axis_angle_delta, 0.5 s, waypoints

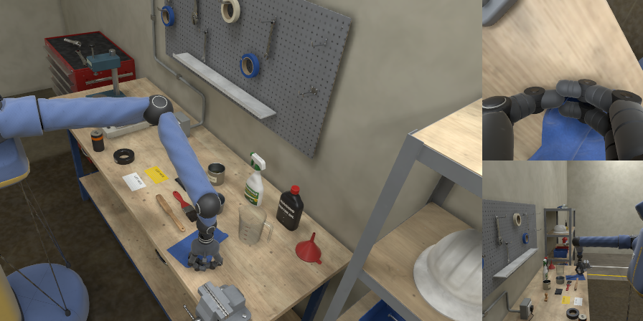R 602 -771 3, 1 -1 -100, -76 65 -1, 0, tips 0 -10 157, 15 1 157, -15 5 159. Camera 32 -1517 1298, 54 58 -61, 78 -62 10

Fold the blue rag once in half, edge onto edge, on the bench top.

position: 0.3 1.9 2.7; rotation: 0.00 -0.01 -1.00 5.9; thumb: 0.0 1.1 -0.7; index: 0.0 -0.6 -0.4; middle: 0.0 -1.1 -0.5
